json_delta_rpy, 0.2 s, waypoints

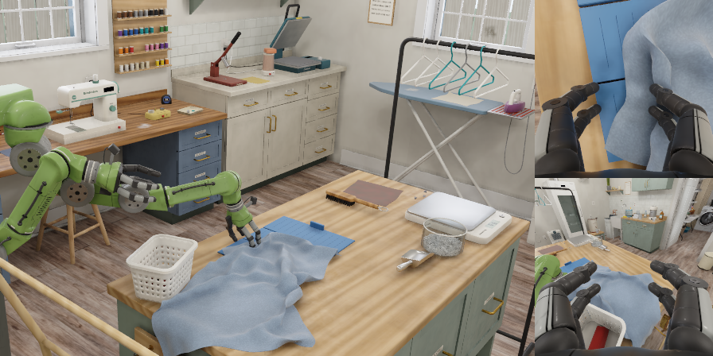R 504 307 1285, 67 70 -24, 72 -69 1, 74, tips 18 -45 147, 18 45 146, -18 45 146, -18 -45 146. L 435 783 927, 7 35 -93, 99 -14 2, 70, tips 19 43 147, 18 -43 147, -18 -43 147, -18 47 146. Camera 1706 -711 1924, -58 73 -36, 77 64 5

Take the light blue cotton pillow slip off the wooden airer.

{"right": {"position": {"x": 0.4, "y": 0.3, "z": -0.3}, "thumb": {"thumb_x": 0.0, "thumb_y": -0.2, "thumb_z": 0.0}, "index": {"index_x": 0.0, "index_y": -0.2, "index_z": 0.0}, "middle": {"middle_x": 0.0, "middle_y": 0.3, "middle_z": -0.2}, "ring": {"ring_x": 0.0, "ring_y": -0.4, "ring_z": 0.0}}, "left": {"position": {"x": 0.1, "y": 0.1, "z": -1.4}, "rotation": {"roll": 0.1, "pitch": 0.2, "yaw": 0.0}, "grip": 0.53, "thumb": {"thumb_x": 0.0, "thumb_y": -3.0, "thumb_z": 0.0}, "index": {"index_x": 0.0, "index_y": 3.0, "index_z": 0.0}, "middle": {"middle_x": 0.0, "middle_y": 3.0, "middle_z": 0.0}, "ring": {"ring_x": 0.0, "ring_y": -0.8, "ring_z": 1.1}}}
